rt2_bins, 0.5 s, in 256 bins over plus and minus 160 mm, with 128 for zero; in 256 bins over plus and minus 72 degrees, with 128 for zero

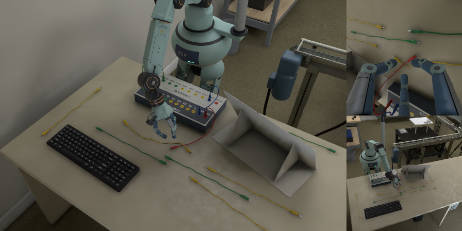R 583 234 99, 7 46 -89, -38 -81 -45, 37, tips 0 -26 147, 23 13 147, -23 13 147. Base. Camera 1336 759 1147, -58 -39 -71, -56 83 0

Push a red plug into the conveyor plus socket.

0 134 123 122 136 122 179 188 128 128 128 128 128 128 128 128 128 128 128 128
